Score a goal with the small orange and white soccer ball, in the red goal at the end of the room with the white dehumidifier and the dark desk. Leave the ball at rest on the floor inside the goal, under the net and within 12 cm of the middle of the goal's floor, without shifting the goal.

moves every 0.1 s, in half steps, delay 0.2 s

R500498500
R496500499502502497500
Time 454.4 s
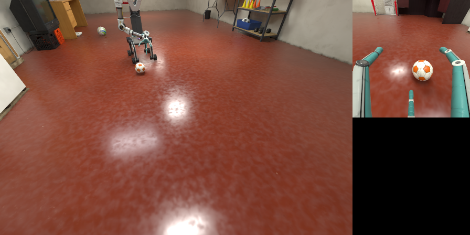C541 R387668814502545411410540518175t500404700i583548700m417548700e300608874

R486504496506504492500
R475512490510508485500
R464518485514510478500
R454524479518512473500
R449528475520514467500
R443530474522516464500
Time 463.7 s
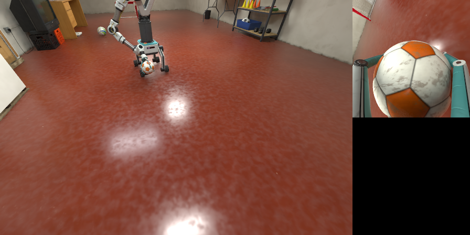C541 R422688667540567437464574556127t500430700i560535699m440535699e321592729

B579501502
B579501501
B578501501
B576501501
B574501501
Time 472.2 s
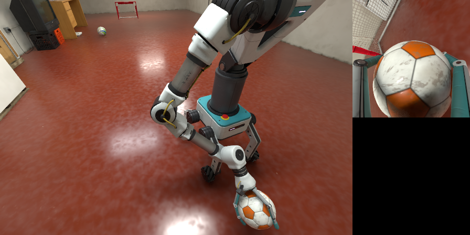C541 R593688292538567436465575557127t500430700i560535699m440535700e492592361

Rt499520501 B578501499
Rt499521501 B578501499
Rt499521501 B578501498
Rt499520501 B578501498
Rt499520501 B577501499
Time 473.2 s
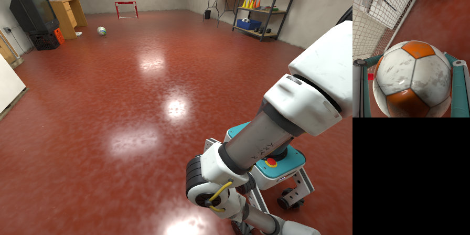C541 R622688220538567436466574557127t500430700i560535699m440535700e522592290

Rt499520501 B562501499
Rt499520501i465485502 B558501499
Rt499520501m536483502 B554501499
Rt499520501 B550500499
Rt499520501 B545500499
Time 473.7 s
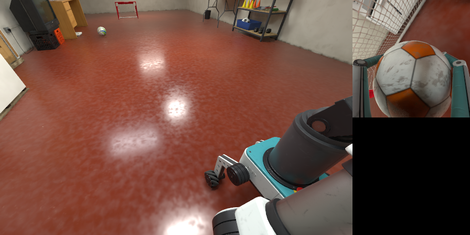C541 R634688191537567436466574558127t500430700i560536699m440535700e534592261

Rt499520501 B540500499
Rt499520501 B535501499
Rt499520501 B530501500
Rt499520501 B524500500
Rt499520501 B517500500
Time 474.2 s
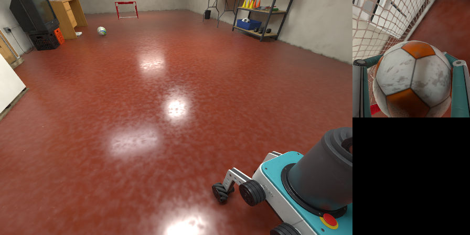C541 R641688172537567436466574558127t500430700i560536699m440535700e542592243

Rt499520501 B511500500
Rt499520501 B506500500
Rt499520501
Rt499520501
Rt499520501
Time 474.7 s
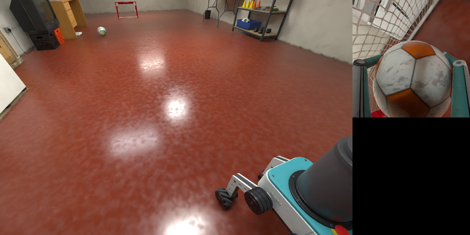C541 R643688167537567435466574558127t500430700i560536699m440535700e544592238

Rt499520501
Rt499520501
Rt499520501
Rt499520501
Rt499520501
Rt499520501
Rt499520501
Rt499520501
Rt499520501
Rt499520501
R506506492t499520501
R512520482502500501500t499520501
R522540464503500502500t499520501
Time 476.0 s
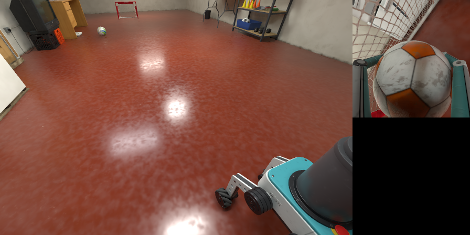C541 R643688167537567435466574558127t500430700i560536699m440535700e544592238

R529556450505500503500t499520501
R537572438505500503500t499520501
R541580431505500503500t499520501i466485502
R542586430507500504500t499520501
R542590430508500503500t499520501
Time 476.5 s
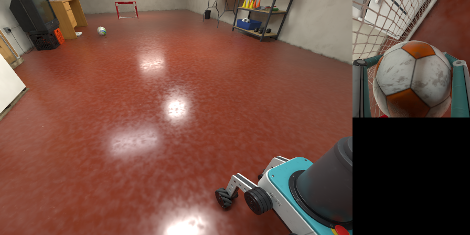C541 R649700157536569437465573559127t500430700i560535699m440535700e556599233

R540588433508500503500t499520501
R536586440507500504500t499520501
R532578449507500504500t499520501
R526570457t499520501
R522560467505500503500t499520501
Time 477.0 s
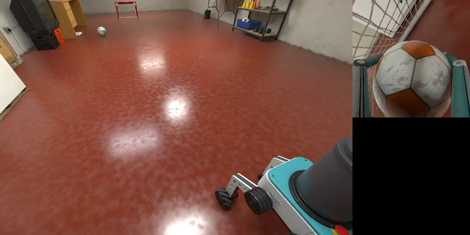C541 R657717145535572440464570562127t500430700i560535699m440535700e574604226

R518552473505500503500t499520501
R512540482t499520501
R507526483t499520501
R501512488t499520501
R500502493t499520501
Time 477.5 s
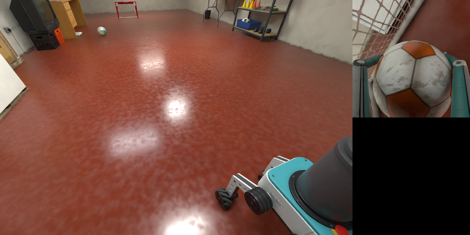C541 R661730138534573441463568563127t500430700i560535699m440535700e597603213

Rt499520501
Rt499520501
Rt498520501
R498498503500500500500t498520501m537485501
Rt498520501
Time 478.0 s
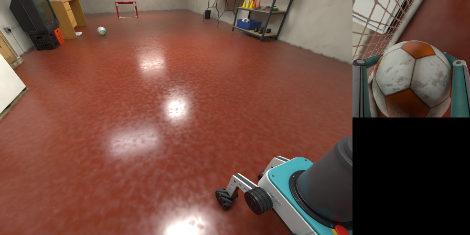C541 R661731137533574442463567564127t500429699i560535700m439534700e599602211

Rt498520502
Rt498520502
Rt499513501i478491502m523490502
Rt500503500i495498501m505498501
Rt500499500i500501501m500500501
Ri501501500m500501500
Rt500500501i500501501m501501501
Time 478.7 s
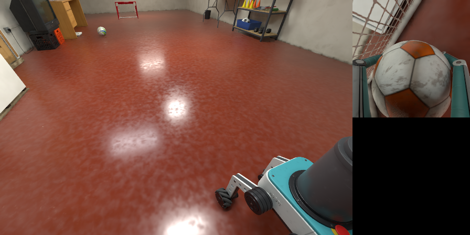C541 R661731137533575443463566565129t500427699i561534700m439534699e599602211

Rt500500501i500501501m500501501
Rt500496501i504503501m496504501
Rt500490500i510507500m491507500
Rt500488500i512508499m489509499
R501494503t500493500i506504499m493505499
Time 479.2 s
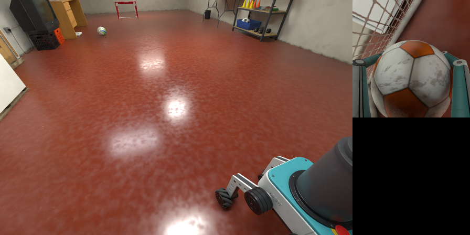C541 R661731137533574442463567564144t500420700i568539700m432538700e599602211

Rt500499500i501500500m498501500
Rt500503500i498499500m501499500
hold
Rm501499500
R499492504t500496500i504502500m496502500
R498486513t500490500i509505500m491505500
R491474520m493504500
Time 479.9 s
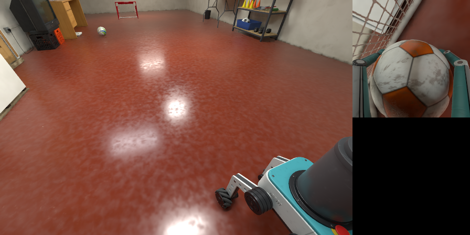C541 R661731137533574442463567564160t500413699i575543700m425544699e599602211

R484458530
R476438539
R467420550e385512592
R459406561
R454398573
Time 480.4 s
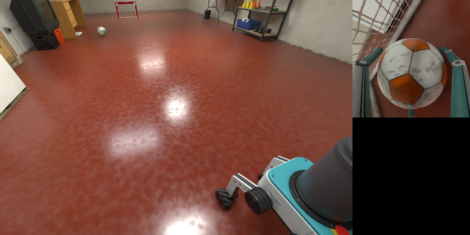C541 R659725143534575443463566565175t500403699i584548700m417548699e584606225

R454396583
R455394585
R456394584
R457394582
R459402576
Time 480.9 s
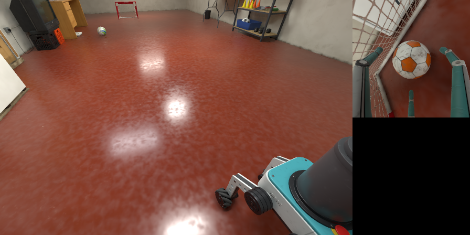C541 R651707155533575442463567565175t500403699i584548700m417548699e562601232

R465416563
R474434550
R484460530
hold
hold
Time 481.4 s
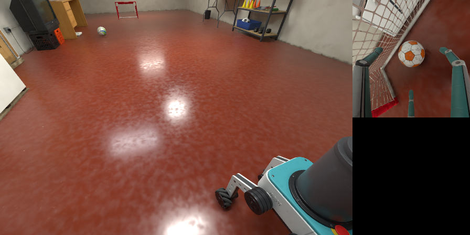C541 R642688170533575442463567565175t500403699i584548700m417548699e542591238

R500496500
hold
hold
hold
hold
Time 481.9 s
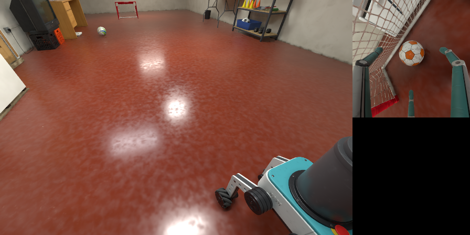C541 R642687171533574442463567564175t500403699i584548700m417548699e542591239

R502496501
hold
hold
hold
hold
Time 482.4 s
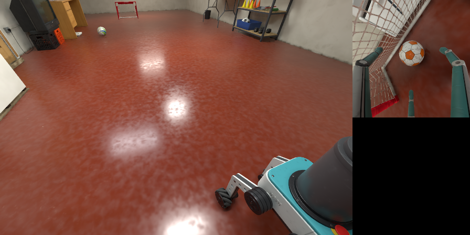C541 R642687171533574442463567564175t500403699i584548700m417548699e542591239

done
